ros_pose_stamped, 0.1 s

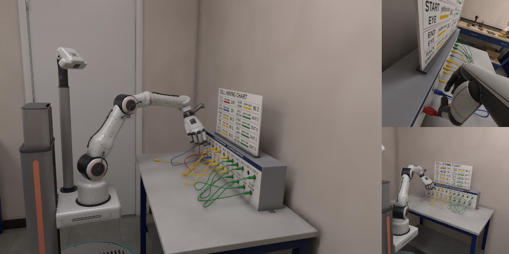R 712 106 128, 35 4 -94, -12 -99 -9, 5, tips 24 48 155, 25 86 157, 9 62 105, -14 57 94, -30 55 84. Base. Camera 16 -1390 573, 37 91 -20, 93 -37 4
pose: {position: {x: 0.7125, y: 0.1059, z: 0.1284}, orientation: {x: -0.982, y: 0.065, z: -0.174, w: 0.034}}
gripper: {position: 0.0051}
thumb: {thumb_x: 0.0238, thumb_y: 0.0477, thumb_z: 0.1549}
index: {index_x: 0.0253, index_y: 0.0862, index_z: 0.1567}
middle: {middle_x: 0.0089, middle_y: 0.0618, middle_z: 0.1052}
ring: {ring_x: -0.0138, ring_y: 0.0573, ring_z: 0.0938}
little: {little_x: -0.0303, little_y: 0.0554, little_z: 0.0844}
base: {forward: 0.0000, left: 0.0000, turn_left: 0.000}

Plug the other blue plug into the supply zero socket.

pose: {position: {x: 0.7122, y: 0.1056, z: 0.1283}, orientation: {x: -0.982, y: 0.065, z: -0.173, w: 0.034}}
gripper: {position: 0.0004}
thumb: {thumb_x: 0.0238, thumb_y: 0.0526, thumb_z: 0.1549}
index: {index_x: 0.0253, index_y: 0.0810, index_z: 0.1568}
middle: {middle_x: 0.0088, middle_y: 0.0620, middle_z: 0.1055}
ring: {ring_x: -0.0140, ring_y: 0.0576, ring_z: 0.0936}
little: {little_x: -0.0296, little_y: 0.0556, little_z: 0.0843}
base: {forward: 0.0001, left: 0.0000, turn_left: 0.000}
